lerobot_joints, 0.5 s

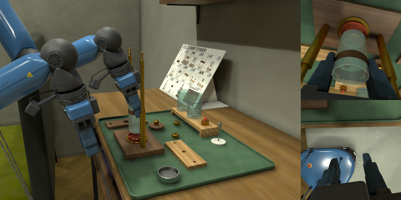R joints 17 -14 132 6 -107 -24, 360 -279 94, 21 3 -98, 15 -99 0, 40. L joints -44 28 84 -14 -96 41, 522 -141 125, 35 0 -94, 0 100 0, 52. Torso joints 754. Base. Camera 309 -857 378, 33 90 -29, 94 -34 0
{"right_j1.pos": 16.9, "right_j2.pos": -14.4, "right_j3.pos": 132.1, "right_j4.pos": 5.6, "right_j5.pos": -106.6, "right_j6.pos": -23.6, "right_grip.pos": 43, "left_j1.pos": -44.2, "left_j2.pos": 27.5, "left_j3.pos": 83.7, "left_j4.pos": -14.0, "left_j5.pos": -96.1, "left_j6.pos": 40.7, "left_grip.pos": 55, "t1.pos": 753.9, "forward.pos": 0.0, "left.pos": 0.0, "turn_left.pos": 0.0}

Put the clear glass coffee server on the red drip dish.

{"right_j1.pos": 16.9, "right_j2.pos": -14.4, "right_j3.pos": 132.1, "right_j4.pos": 5.6, "right_j5.pos": -106.6, "right_j6.pos": -23.6, "right_grip.pos": 43, "left_j1.pos": -44.3, "left_j2.pos": 27.3, "left_j3.pos": 83.4, "left_j4.pos": -13.9, "left_j5.pos": -95.7, "left_j6.pos": 40.9, "left_grip.pos": 44, "t1.pos": 753.9, "forward.pos": 0.1, "left.pos": 0.0, "turn_left.pos": 0.0}
